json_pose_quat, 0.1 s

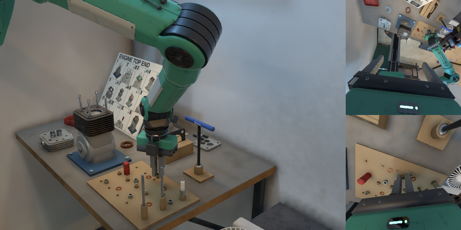R 390 -368 36, 0 0 -100, 28 -96 0, 10. L 604 -61 558, -55 -7 -83, -1 -100 9, 110. Base. Camera -347 -987 610, 74 56 -38, 60 -80 -1
{"right": {"position": [0.390, -0.368, 0.036], "rotation": [0.000, 0.990, 0.139, -0.001], "gripper": 0.010}, "left": {"position": [0.604, -0.061, 0.558], "rotation": [0.041, 0.957, -0.018, -0.288], "gripper": 0.110}, "base": [0.000, 0.000, 0.000]}

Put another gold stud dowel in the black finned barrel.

{"right": {"position": [0.390, -0.359, 0.073], "rotation": [0.000, 0.990, 0.140, -0.001], "gripper": 0.008}, "left": {"position": [0.603, -0.061, 0.559]}}
